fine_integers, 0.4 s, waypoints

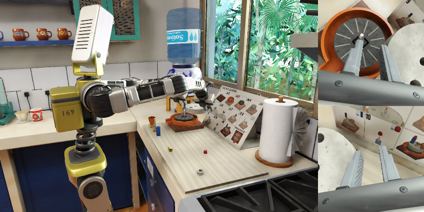R 701 -41 170, 58 27 -77, 44 -90 2, 27. L 625 115 176, 59 28 -76, 44 -90 0, 26. Base. Camera -107 -988 531, 43 86 -27, 89 -46 -4
70122,-4122,16981,-27580,-6426,-10038,2679,62479,11508,17573,-27406,-6320,-10128,2621,0,0,0

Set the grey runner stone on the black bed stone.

69300,-1994,17587,-27169,-6610,-9904,3052,62611,10497,18354,-27799,-6135,-10506,2985,1,14,1431
